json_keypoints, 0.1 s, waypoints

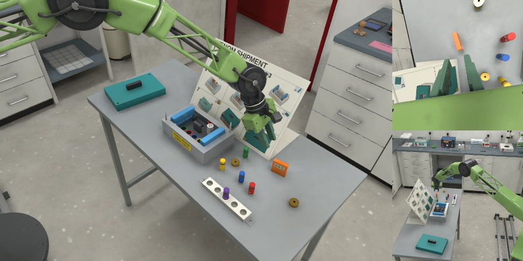R 1154 -317 115, 31 -29 -90, -84 -52 -12, 29. Base. Camera 721 -900 818, 22 70 -68, 95 -31 -1
{"arm": {"points": [1116.7, -282.0, 223.1, 1174.6, -304.5, 117.6, 1133.6, -330.0, 111.7]}, "base": [0.0, 0.0, 0.000]}

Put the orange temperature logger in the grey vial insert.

{"arm": {"points": [1131.0, -288.0, 202.3, 1185.9, -316.4, 96.6, 1146.3, -344.4, 94.8]}, "base": [0.3, -0.5, 0.000]}
